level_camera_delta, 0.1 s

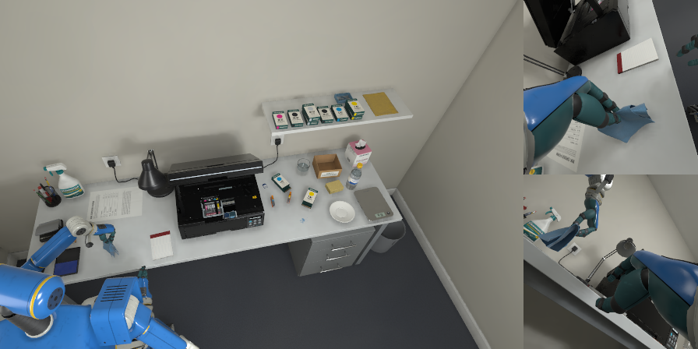R -497 1616 623, -11 47 88, -6 -88 47, 26, tips 15 19 124, 15 75 125, 6 44 74. L -677 1520 744, -10 99 -14, -68 -17 -72, 0, tips 15 -39 125, 22 -52 126, 4 -51 126. Base. Camera 2387, 4 79 62, 100 -5 0

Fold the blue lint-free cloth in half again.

R500500500500500500501t500500500i500500500m500500501 L506498479493480503500t502483494i498512495m500505498 B500500500
